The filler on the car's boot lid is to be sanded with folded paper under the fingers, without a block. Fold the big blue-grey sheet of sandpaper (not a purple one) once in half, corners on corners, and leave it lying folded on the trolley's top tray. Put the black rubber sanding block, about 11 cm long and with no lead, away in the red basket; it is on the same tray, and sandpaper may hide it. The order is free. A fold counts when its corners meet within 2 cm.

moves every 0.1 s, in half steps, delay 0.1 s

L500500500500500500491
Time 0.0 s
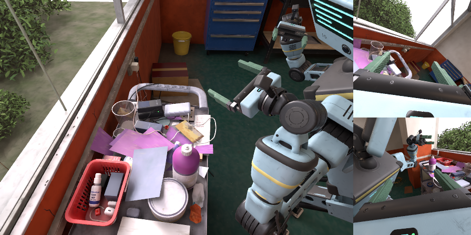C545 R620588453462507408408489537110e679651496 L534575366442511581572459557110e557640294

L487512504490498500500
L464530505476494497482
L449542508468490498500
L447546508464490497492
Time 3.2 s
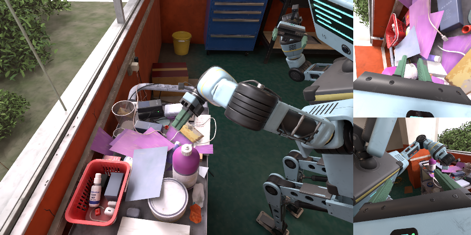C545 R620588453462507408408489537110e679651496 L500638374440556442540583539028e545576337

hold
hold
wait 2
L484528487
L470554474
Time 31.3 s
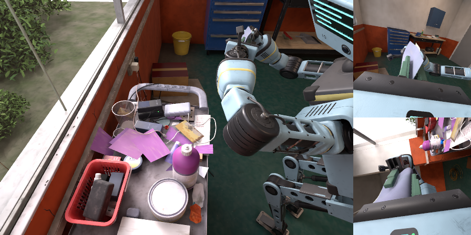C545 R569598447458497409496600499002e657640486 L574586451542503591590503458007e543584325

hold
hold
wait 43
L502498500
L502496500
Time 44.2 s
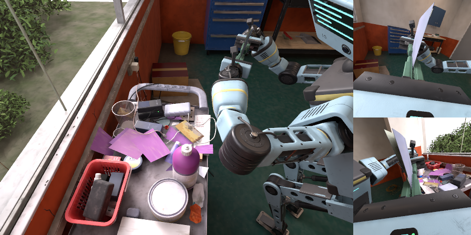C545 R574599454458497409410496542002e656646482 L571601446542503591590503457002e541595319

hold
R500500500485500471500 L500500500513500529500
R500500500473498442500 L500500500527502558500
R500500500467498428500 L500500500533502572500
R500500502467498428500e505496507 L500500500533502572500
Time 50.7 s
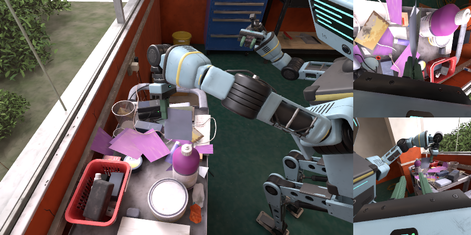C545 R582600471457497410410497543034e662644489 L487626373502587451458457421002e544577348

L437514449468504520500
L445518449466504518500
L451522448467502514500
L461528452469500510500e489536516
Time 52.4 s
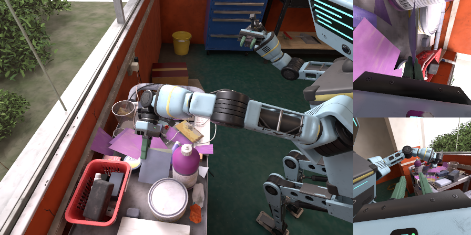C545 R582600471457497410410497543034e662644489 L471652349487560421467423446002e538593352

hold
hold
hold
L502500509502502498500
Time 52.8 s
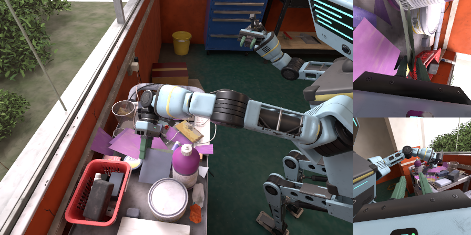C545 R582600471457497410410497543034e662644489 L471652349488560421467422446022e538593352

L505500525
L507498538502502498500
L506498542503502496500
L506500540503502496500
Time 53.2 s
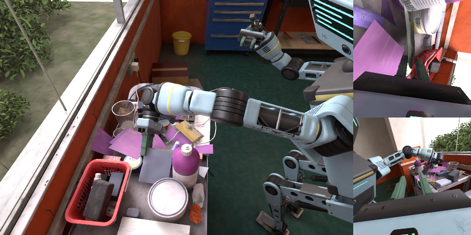C545 R582600471457497410410497543034e662644489 L472652354487561422465424446022e539593356

L507500538503502496500
L512482535507502497500
L518454524513500496500
L524430515521498498500
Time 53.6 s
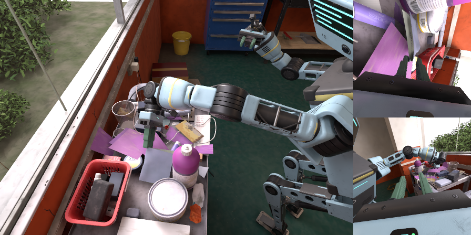C545 R582600471457497410410497543034e662644489 L474650362488565425463427443022e540590358

L529422510525498499500
L533420506525498499500e515446436
L538418503527496497500e515452436
L530436502523496498500
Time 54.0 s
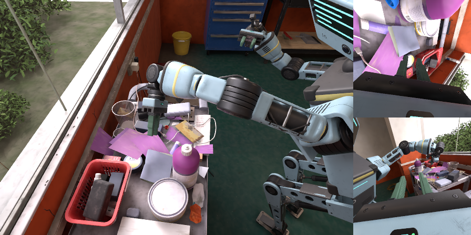C545 R582600471457497410410497543034e662643489 L481633364489577437463438431022e543578345

L516468501
hold
hold
hold
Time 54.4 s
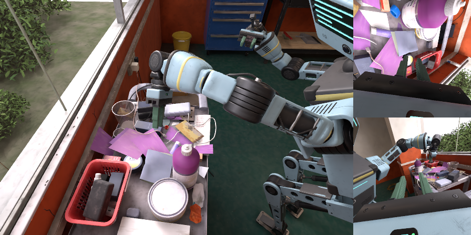C545 R582600471457497410410497543034e662643489 L484627365490582443463444426022e544576342

hold
hold
L500500500
hold
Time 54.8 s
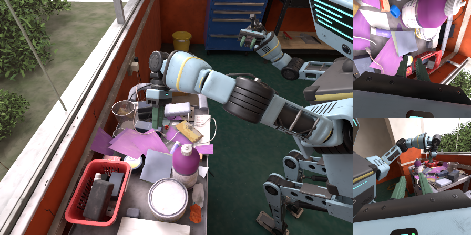C545 R582600471457497410410497543034e662643489 L484627365491582443464444426022e544576342

hold
hold
hold
hold
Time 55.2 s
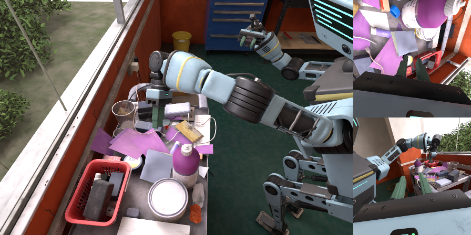C545 R582600471457497410410497543034e662643489 L484627365491582443464444426022e544576342

hold
hold
hold
hold
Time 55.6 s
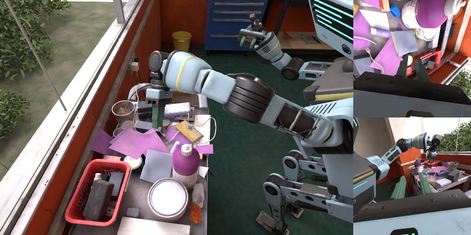C545 R582600471457497410410497543034e662643489 L484627365491582443464444426022e544576342

done
